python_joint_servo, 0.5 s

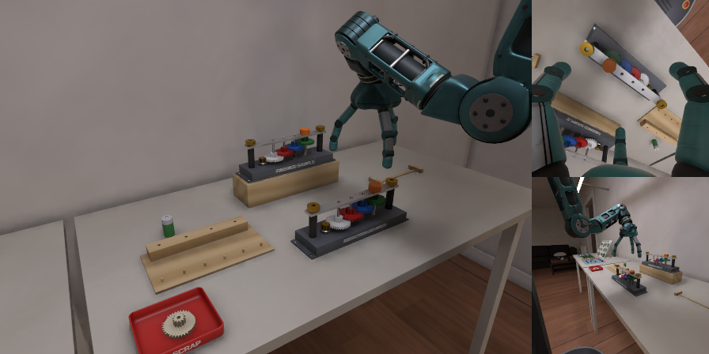R joints -17 7 112 -45 -115 -106, 403 27 1001, 0 0 -100, -21 98 0, 144, tips 0 -80 152, 69 40 153, -69 40 153. Torso joints 836. Base. Camera -151 546 1257, 83 -39 -40, -44 -90 -3
arm.servo_j([-0.303, 0.120, 1.955, -0.785, -2.003, -1.848])
arm.gripper.move(0.144)
arm.move_thumb(0.000, -0.080, 0.152)
arm.move_index(0.069, 0.040, 0.153)
arm.move_middle(-0.069, 0.040, 0.153)
torso.move(0.836)
base.move(0.000, 0.000, 0.000)

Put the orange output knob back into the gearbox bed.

arm.servo_j([-0.300, 0.108, 2.092, -0.737, -1.924, -2.133])
arm.gripper.move(0.147)
arm.move_thumb(0.000, -0.084, 0.152)
arm.move_index(0.073, 0.042, 0.153)
arm.move_middle(-0.072, 0.042, 0.153)
